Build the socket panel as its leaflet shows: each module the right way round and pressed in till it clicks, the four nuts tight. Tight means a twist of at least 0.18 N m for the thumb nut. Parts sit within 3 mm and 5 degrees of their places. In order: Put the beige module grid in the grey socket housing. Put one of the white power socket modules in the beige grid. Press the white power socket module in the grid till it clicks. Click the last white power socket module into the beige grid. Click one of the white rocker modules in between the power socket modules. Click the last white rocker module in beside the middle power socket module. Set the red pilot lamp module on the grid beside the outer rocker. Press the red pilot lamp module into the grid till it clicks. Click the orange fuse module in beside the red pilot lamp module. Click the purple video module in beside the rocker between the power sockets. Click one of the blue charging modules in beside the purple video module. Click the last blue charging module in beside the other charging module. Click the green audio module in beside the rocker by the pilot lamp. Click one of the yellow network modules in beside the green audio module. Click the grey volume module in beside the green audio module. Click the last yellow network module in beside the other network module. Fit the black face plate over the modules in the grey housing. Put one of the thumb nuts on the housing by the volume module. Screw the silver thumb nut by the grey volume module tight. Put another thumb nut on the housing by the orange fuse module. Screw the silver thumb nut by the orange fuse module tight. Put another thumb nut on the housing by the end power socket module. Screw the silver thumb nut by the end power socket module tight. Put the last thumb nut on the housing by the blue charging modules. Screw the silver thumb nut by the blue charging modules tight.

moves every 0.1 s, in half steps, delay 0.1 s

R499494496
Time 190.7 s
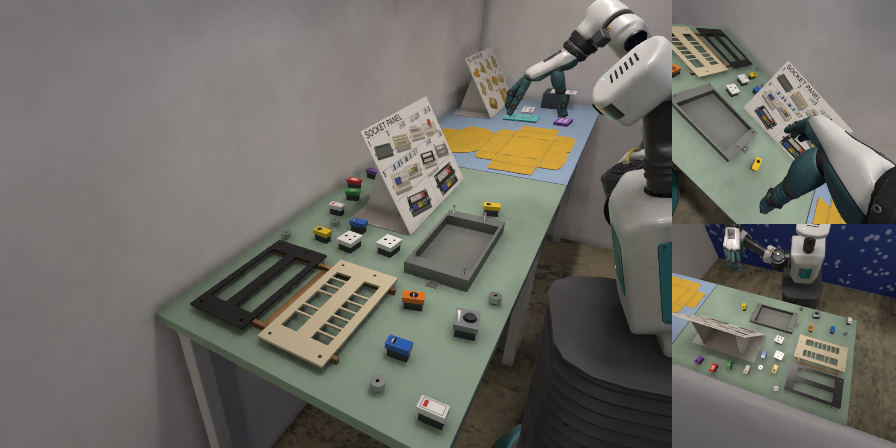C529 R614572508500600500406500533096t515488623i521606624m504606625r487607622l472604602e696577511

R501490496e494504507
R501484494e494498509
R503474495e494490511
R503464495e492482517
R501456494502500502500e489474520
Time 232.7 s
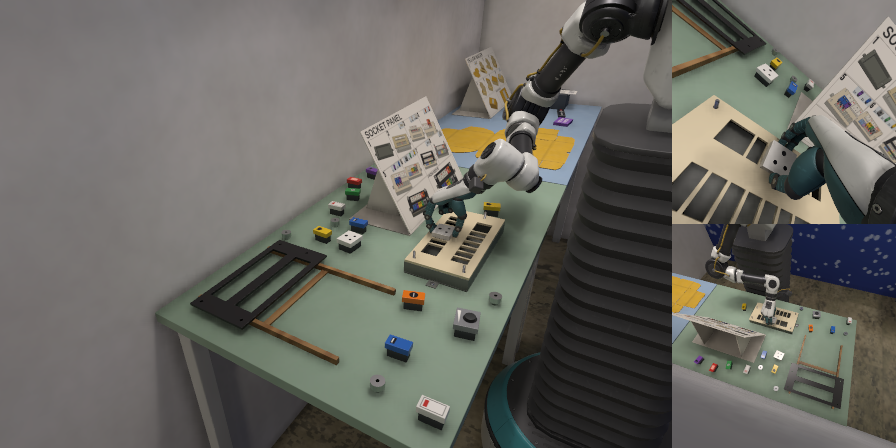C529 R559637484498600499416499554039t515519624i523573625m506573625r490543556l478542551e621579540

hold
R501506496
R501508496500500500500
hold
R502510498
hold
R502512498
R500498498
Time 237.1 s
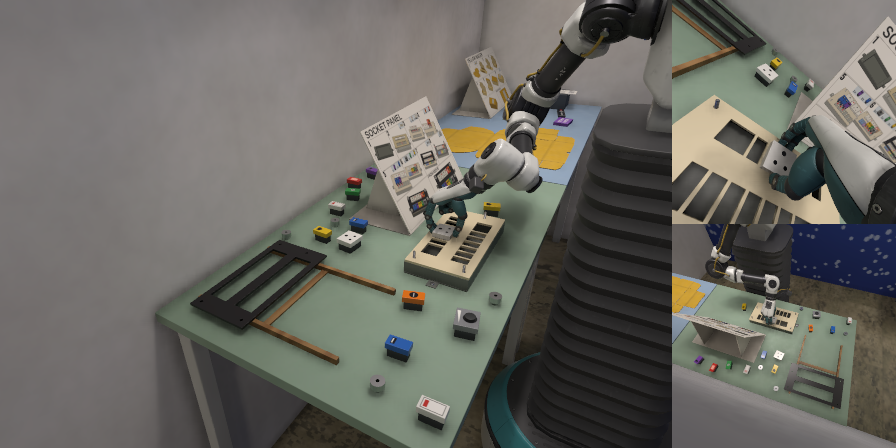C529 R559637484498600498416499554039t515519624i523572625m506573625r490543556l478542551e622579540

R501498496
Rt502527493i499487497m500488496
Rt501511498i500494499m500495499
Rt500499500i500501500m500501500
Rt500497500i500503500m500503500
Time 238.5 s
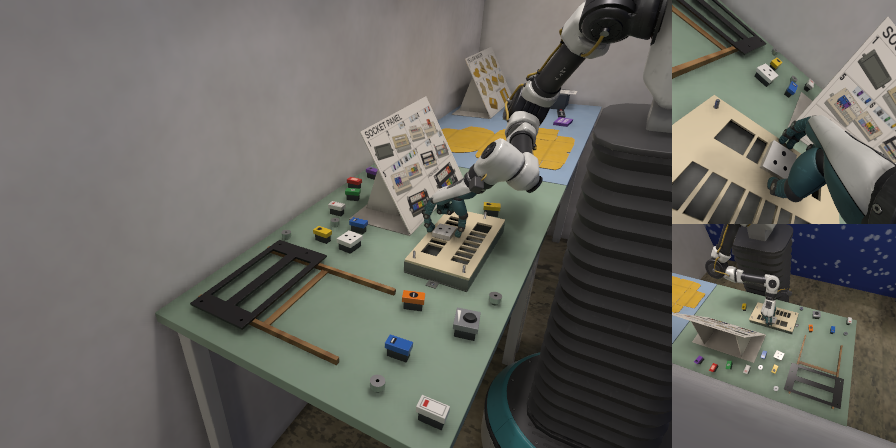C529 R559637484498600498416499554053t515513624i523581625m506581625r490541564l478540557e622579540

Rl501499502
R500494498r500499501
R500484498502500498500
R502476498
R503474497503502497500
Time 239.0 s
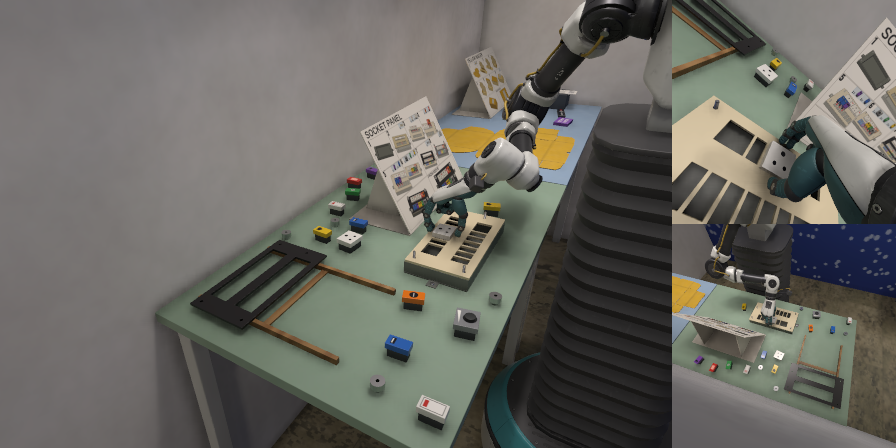C529 R559636484499600499416499554053t515513624i523581625m506581625r490540566l479539559e621579541

R503480497
R501488496
hold
hold
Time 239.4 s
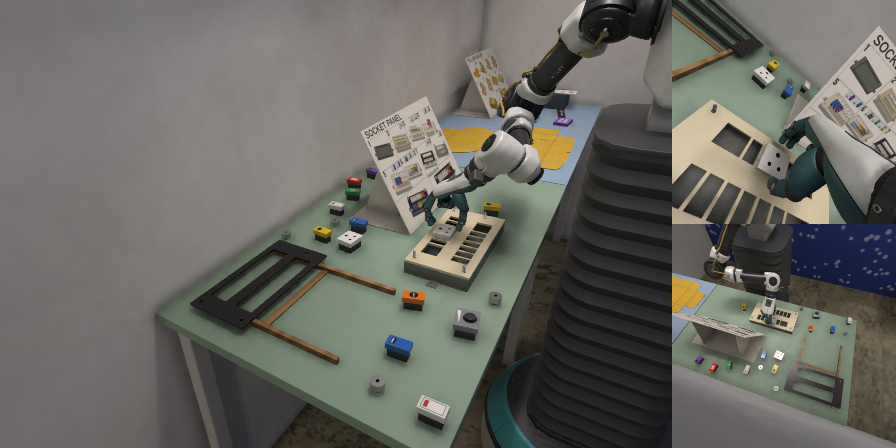C529 R559633484500600500416500555053t515513624i523581625m506581625r490540566l479539559e618577541

Rt500504500i500497500m500497500
Rt500513500i500488500m500488500
hold
Rt500511500i500488500m500488500
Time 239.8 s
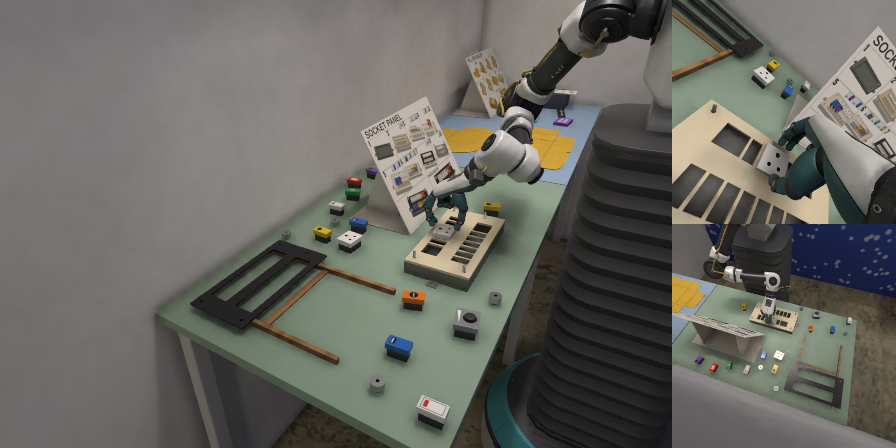C529 R559633484500600500416500554039t515520624i523574626m506574625r490540566l479539559e618577542

Rt500509500i500488500m500488500
Rt500509500i500495500m500495500
Rt500502500i500495500m500495500
Rt500503500
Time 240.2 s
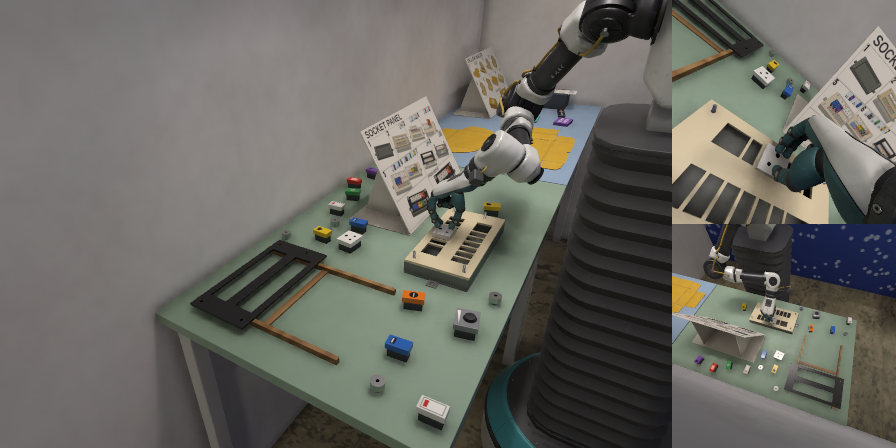C529 R559633484500600500416500554016t515531624i523562626m506562625r490540566l479539559e618577541

Rt501500500m500499500
Rt501510497i499495498m500496498r500500498l500501499
Rt500502499i500498499m500498499r499500500l500501500
Rt501508497i500495498m500495498r500501498l500500499
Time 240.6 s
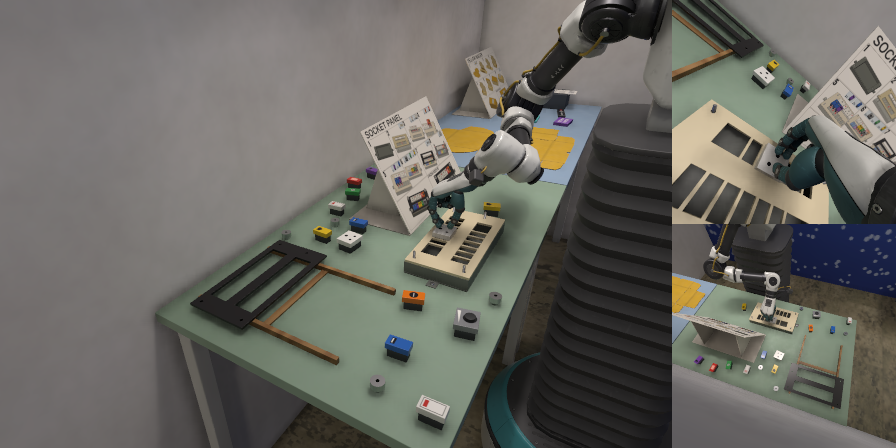C529 R559633484500600500416500554007t516536623i523558625m506559624r490540565l479539559e618577541

Rt501512496i499493498m500493497r500500497l500500497
Rt502515495i499492498m500493497
Ri499495498r500500497
Rt499490504i501506502m500507503r500500502l500500502
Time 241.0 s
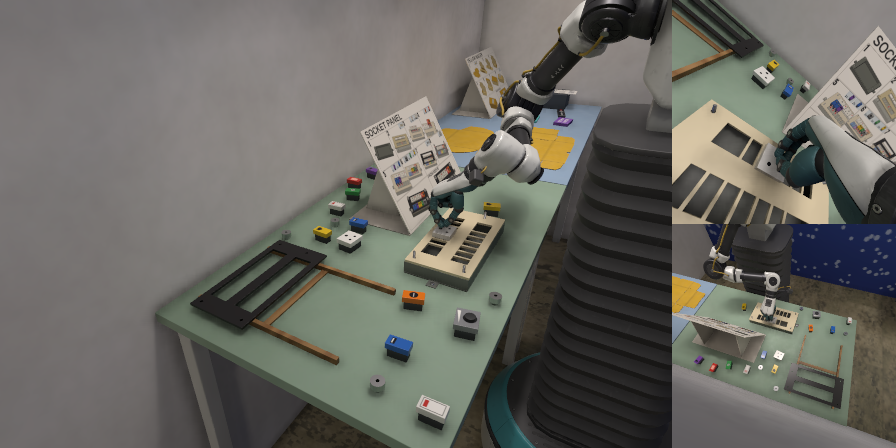C529 R559633484500600500416500554000t516545620i523554624m506553622r490540562l479539556e618577541

Rr500501503
hold
R499498496r500500502l500500502
hold
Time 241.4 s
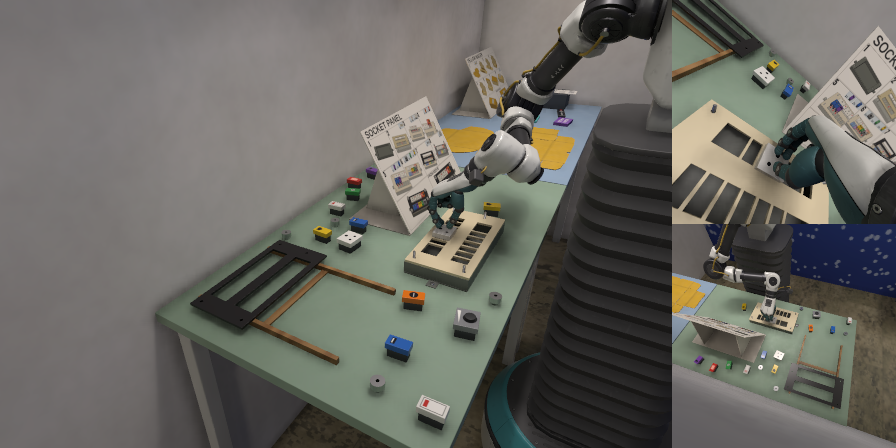C529 R559633484500600500416500554009t515535624i524559625m506560625r490541565l479539558e618577541

hold
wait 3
R501500496
hold
R500502498
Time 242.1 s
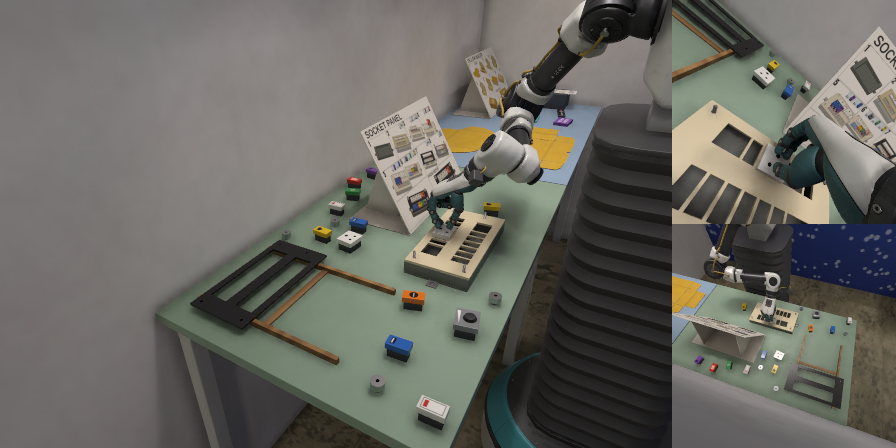C529 R559633484500600500416500554010t515534624i524559625m506560625r490540566l479539560e618577541

hold
R500500498
R501500496
hold
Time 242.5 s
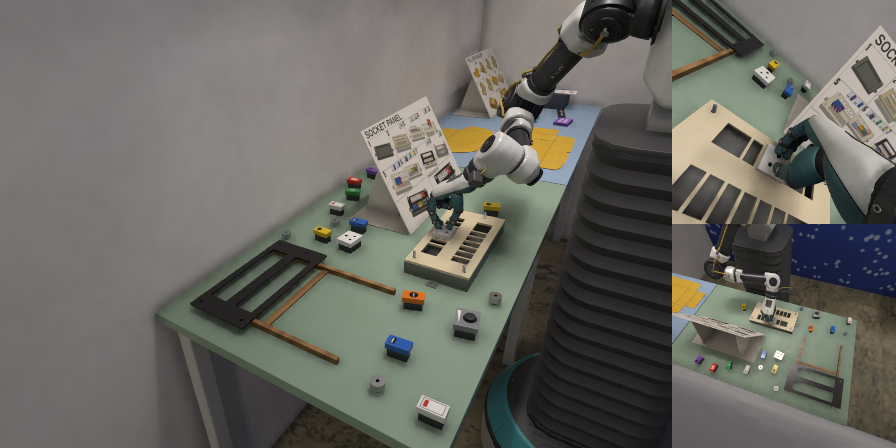C529 R559633484500600500416500554010t515534624i524559625m506560625r490540566l479539560e618577541

R501500496
R500500498
R500502498
hold
R502502498
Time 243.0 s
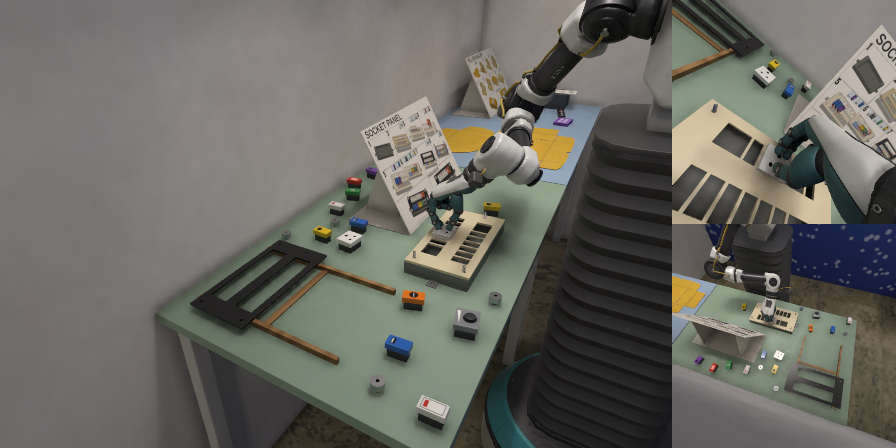C529 R559634484500600500416500554010t515534624i524559625m506560625r490540566l479539560e618578541

R502502498
R503502497
R501504496t500499500
hold
